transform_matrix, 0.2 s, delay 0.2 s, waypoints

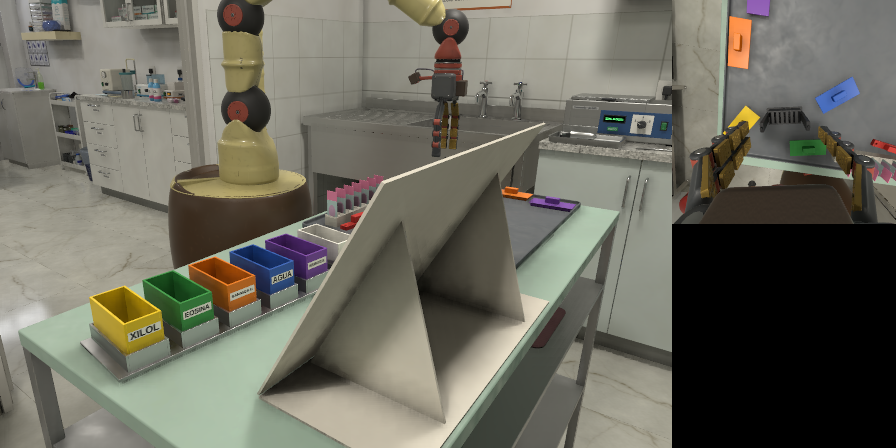R 535 63 1003, 0 0 -100, -13 -99 0, 106. Base. Camera 654 -1190 1226, -28 90 -32, 95 30 0
matrix: 0.991 -0.134 0.004 0.535 -0.134 -0.991 -0.002 0.063 0.004 0.002 -1.000 1.003; gripper: 0.106
base: 0.000 0.000 0.000

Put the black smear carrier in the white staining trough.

matrix: 0.990 -0.138 0.006 0.536 -0.138 -0.990 -0.002 0.060 0.006 0.001 -1.000 1.002
base: 0.001 -0.001 0.000
